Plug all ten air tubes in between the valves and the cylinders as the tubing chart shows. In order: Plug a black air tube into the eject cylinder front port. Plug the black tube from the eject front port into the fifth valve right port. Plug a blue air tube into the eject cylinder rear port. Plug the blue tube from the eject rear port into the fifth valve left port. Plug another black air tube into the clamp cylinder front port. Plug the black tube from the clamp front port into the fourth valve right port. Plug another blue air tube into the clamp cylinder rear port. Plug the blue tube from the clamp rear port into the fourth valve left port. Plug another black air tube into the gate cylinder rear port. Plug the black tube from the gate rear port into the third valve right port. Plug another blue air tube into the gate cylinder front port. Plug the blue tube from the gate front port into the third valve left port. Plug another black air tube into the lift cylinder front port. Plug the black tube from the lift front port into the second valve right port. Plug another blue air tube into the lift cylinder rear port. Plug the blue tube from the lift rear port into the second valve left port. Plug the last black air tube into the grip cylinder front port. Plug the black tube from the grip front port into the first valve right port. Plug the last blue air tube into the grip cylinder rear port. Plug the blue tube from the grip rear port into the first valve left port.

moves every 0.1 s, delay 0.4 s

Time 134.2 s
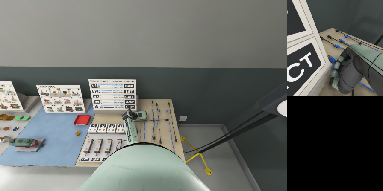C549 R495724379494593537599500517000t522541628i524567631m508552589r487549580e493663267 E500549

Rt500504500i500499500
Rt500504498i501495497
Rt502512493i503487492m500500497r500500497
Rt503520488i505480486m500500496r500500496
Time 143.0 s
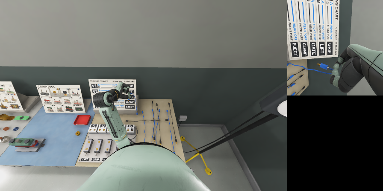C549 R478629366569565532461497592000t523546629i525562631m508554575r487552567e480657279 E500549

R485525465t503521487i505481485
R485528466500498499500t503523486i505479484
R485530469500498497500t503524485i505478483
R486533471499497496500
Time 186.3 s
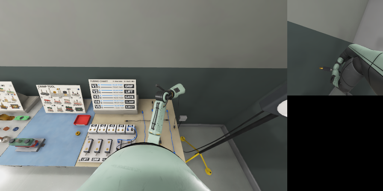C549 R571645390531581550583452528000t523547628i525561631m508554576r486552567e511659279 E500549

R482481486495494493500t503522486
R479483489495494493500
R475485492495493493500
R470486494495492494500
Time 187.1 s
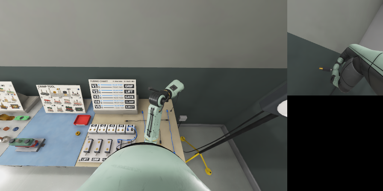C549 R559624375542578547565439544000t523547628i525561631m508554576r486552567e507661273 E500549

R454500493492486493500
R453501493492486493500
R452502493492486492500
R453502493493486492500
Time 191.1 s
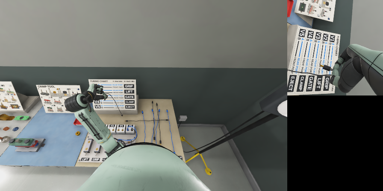C549 R434628365554566552433497574000t522546629i525561632m509554576r486552567e465653277 E500549

R499525461t503522486i505480484
R499528463500502499500t503523485i505478482
R499531465499503498500
R499534467499502496500
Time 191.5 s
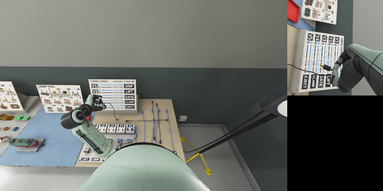C549 R433637349554568550436494576000t522546629i525561631m509554576r486552567e472659264 E500549

R499537469500501495500
R500538470501501493500
R500538471501501492500
R499538472502500492500
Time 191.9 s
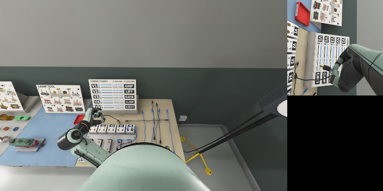C549 R433649333556567549438494579000t523546629i525561631m509554576r486552567e481663253 E500549

R498537473503499492500
R498535471504497492500
R498533470505495493500
R497531473505494494500
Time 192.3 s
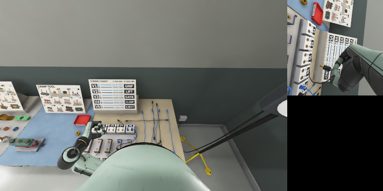C549 R433666319563560549439499579000t523546629i526561631m509554576r486552567e491665246 E500549

R498529477505495495500
R498526484503496497500
R499522491501498498500
R500515496
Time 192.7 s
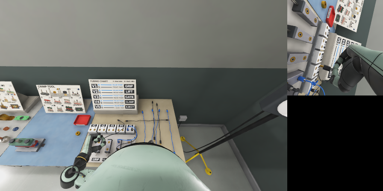C549 R432681306567548556435500576000t523546629i526561631m509554576r486552567e499666243 E500549

R500508499
R499503500t503522486i505479484
Rt502518489i504483487m500501499r500501499
R500500500t502514492i503486490m500501498r500501498
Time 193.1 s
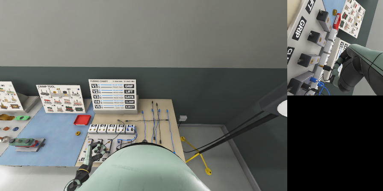C549 R431692299566540563431500572000t523546629i526561631m509554576r486552567e502666243 E500549

Rt501511494i502488492r500501499
Rm499500500
Rt501512493i502488491m500499501r500500501
Rt500512494i501488492
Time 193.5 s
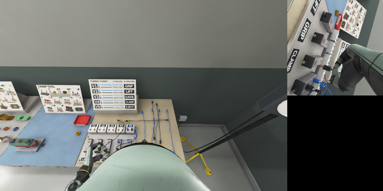C549 R431694299566541563431500572000t523546629i525561631m509554576r486552567e501666243 E500549

Rr500499501
hold
hold
hold
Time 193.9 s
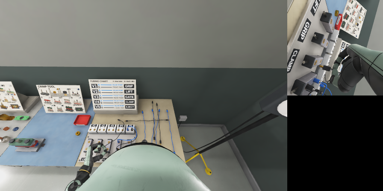C549 R431694299566541563431500572000t524546629i527561631m508554575r486553566e501666243 E500549

hold
hold
hold
hold
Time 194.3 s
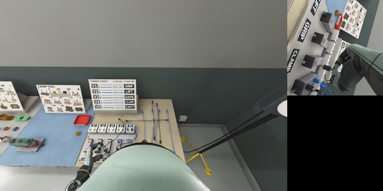C549 R431694299566541563431500572000t523546629i526561632m508554575r486552567e501666243 E500549

R500503503
R500507506
R501509507
R501508506
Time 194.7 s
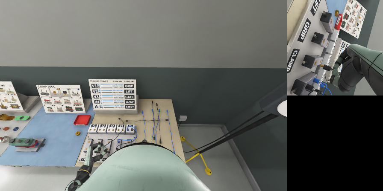C549 R431694299566541563431500572000t523546629i526561632m508554575r486552567e501666243 E500549

R500507504
R500506501
R500505500
R500505500
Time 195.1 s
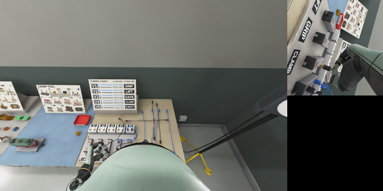C549 R431697301566541563431500573000t523546629i526561632m508554575r486552567e501666243 E500549

R500504500500499500500
R500502500
R500502498t501513493i502487491
R499502496t501515491i503485489
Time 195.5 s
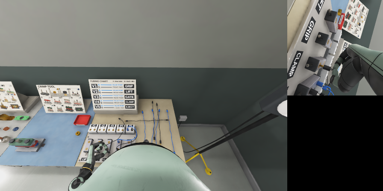C549 R431700302566541563431500572000t523546629i526561632m508554575r486552567e501666243 E500549

R499502495t502517490i503483487
R499502496t502519488i504481485
Rt503521487i505480484
Rt503523485i505478482
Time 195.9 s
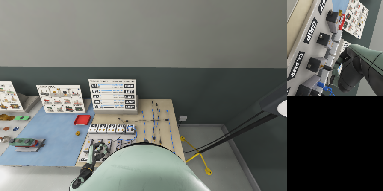C549 R431701302566541563430500572000t523546629i526561632m508554575r486552567e501666243 E500549

hold
hold
R500502499
R500505499
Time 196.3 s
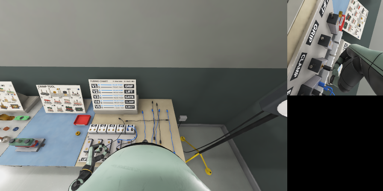C549 R431701300565541564430500572000t523546629i525561631m509554575r486552567e501666243 E500549

R500508500
R500510500
R501509500
R500507500
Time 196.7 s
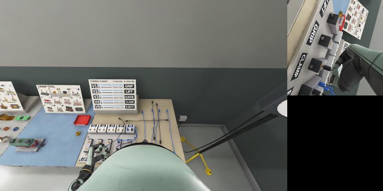C549 R430701300565541564430500572000t523546629i525561631m509554575r486552567e501666243 E500549

R500505500
R500502500
R501500500
R501499500
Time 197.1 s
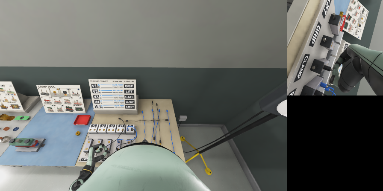C548 R430703300565541564430500572000t522546629i525561631m509554575r486552567e500666243 E500549

hold
R500499500
Rt502520488i504481485
Rt502516491i504485489m500501499r500501499
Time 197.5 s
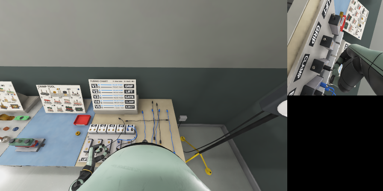C549 R431703300565541563430500572000t523546629i525561631m509554575r486552567e501666243 E500549

Rt502513493i503487491
Rt501508495i502493494m500500502r500499501
Rt500498498i500505497m500497508r500496507
Rt499491500i498514499m499499510r500498508
R500500501t499490500i497515499r501496509
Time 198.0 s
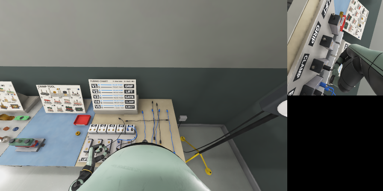C549 R431702300566541563430500572000t523546629i525561631m509554575r486552567e501666243 E500549

Rt499490501m500501508r500500507
Rt500496500i499504500m500499505r500499505
Rt500500501m500499504r500501503
Rt500501500i500499501
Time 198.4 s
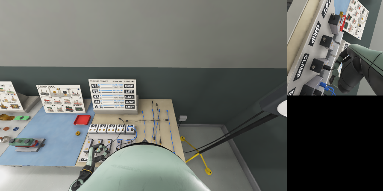C549 R431702300566541564430500572000t523544628i526566629m508552581r486549572e501666243 E500549

hold
R500500499
R498499498
R496497496
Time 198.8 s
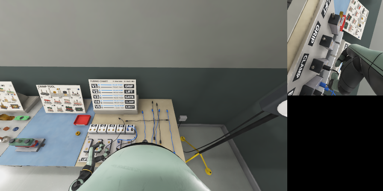C549 R431702300566541563430500572010t522536629i523577630m508552589r487548580e501666243 E500549

R493493493
R491488490
R489481489500500501500
R489475490500501503500
R492472492499502506500
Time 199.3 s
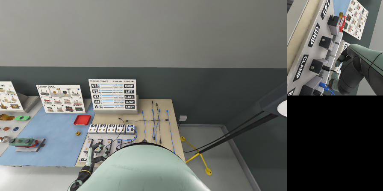C549 R429701298566541563430500572009t522536628i524577631m508552589r487549580e500666243 E500549

R495472495498502510500
R498475498497503514500
R501478500497504516500
R503482504497505516500
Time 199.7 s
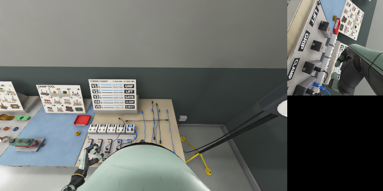C549 R425692294564543563431498572009t522536628i524577631m508552589r487549580e496666243 E500549

R504485508497506515500
R506489514497508514500
R508493519497511513500
R509496523497513512500
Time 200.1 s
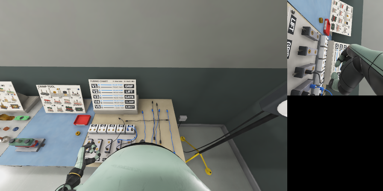C549 R424682293556560558436486576009t522536628i524577631m508552589r487549580e497666243 E500549

R509498524497513512500
R510499525498513511500
R511499526499514511500
R511499526499514511500
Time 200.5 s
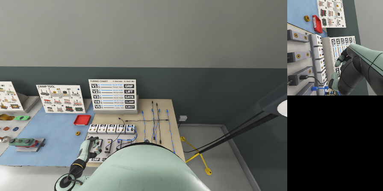C549 R427679299549574547452478585009t522536628i524577631m508552589r487549580e499666243 E500549

R510498525499514511500
R510498525500514511500
R510499526500514511500
R510499526500514511500
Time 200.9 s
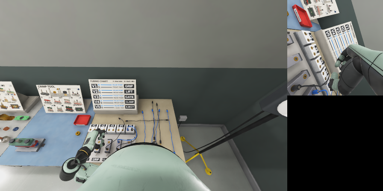C549 R431679310543584534475475594009t522536628i524577631m508552589r487549580e497666244 E500549

R510499527500514511500
R511499527501514511500
R511498527501514511500
R511498528501514511500
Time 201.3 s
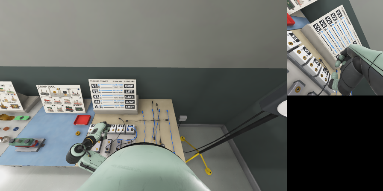C549 R435678321534591524501475597009t522536628i524577631m508552589r487549580e493665246 E500549

R511499529501515510500
R511500529501515510500
R511501528501514510500
R511507527500515509500
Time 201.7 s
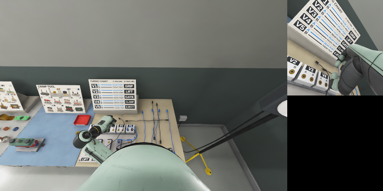C549 R440678333522596517526477594009t522536628i524577631m508552589r487549580e489665250 E500549

R511515526499515508500
R510524525497515506500
R509530524495516505500
R509533522495515505500
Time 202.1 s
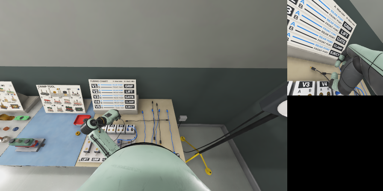C549 R444679346510599514550483585009t522536628i524577631m508552589r487549580e485664256 E500549

R508534519495513504500
R505535514496510502500
R503535510497507501500
R502533505
